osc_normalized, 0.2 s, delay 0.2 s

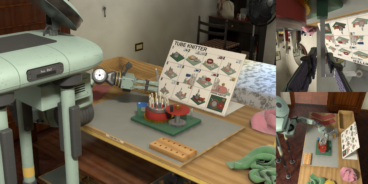R 706 33 144, 70 -69 -17, 70 71 -1, 23. Base. Camera -648 -1124 763, 69 64 -34, 68 -73 1

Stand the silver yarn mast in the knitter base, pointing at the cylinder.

[-0.072, 0.067, 0.065, 0.134, 0.104, -0.181, 0.61, 0.000, 0.000, 0.000]
